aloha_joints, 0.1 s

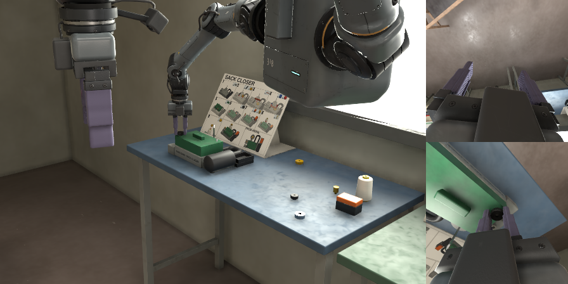R joints -19 88 -42 50 -35 31 -6, 129 -823 928, 0 -1 -100, 96 -28 0, 26. L joints 139 35 -139 78 -84 40 118, 540 373 1353, 0 0 -100, 0 -100 0, 94. Torso joints 581. Base. Camera 586 1011 1550, -29 -90 -33, -95 31 1
[2.422, 0.614, -2.425, 1.367, -1.460, 0.701, 2.066, 1.00, -0.335, 1.530, -0.726, 0.880, -0.610, 0.549, -0.104, 0.27, 0.581, 0.000, 0.000, 0.000]

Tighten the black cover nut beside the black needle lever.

[2.427, 0.606, -2.429, 1.355, -1.469, 0.710, 2.054, 1.00, -0.329, 1.555, -0.778, 0.911, -0.553, 0.567, 0.456, 0.00, 0.576, 0.000, 0.000, 0.000]
